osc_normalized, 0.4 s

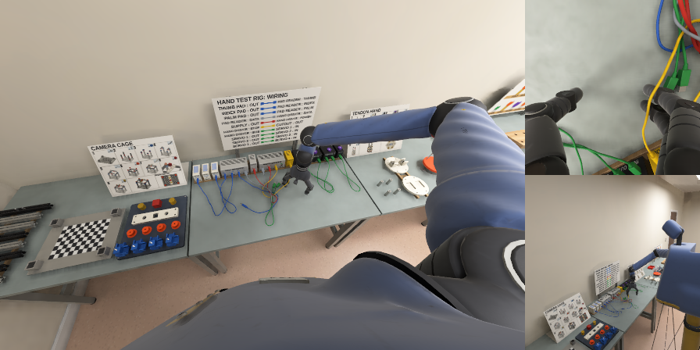R 642 -331 35, 0 0 -100, 68 74 0, 101, tips 0 -62 177, 15 61 178, -15 61 178. Base. Head -12 52. Camera 131 -24 882, 60 -12 -79, -21 -98 0

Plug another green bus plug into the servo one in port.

[0.043, 0.057, 0.005, 0.001, -0.005, -0.040, -0.32, 0.000, 0.000, 0.000, 0.000, 0.000, 0.000, 0.000, 0.000, 0.000, 0.000, 0.000, 0.000, 0.000, 0.000]
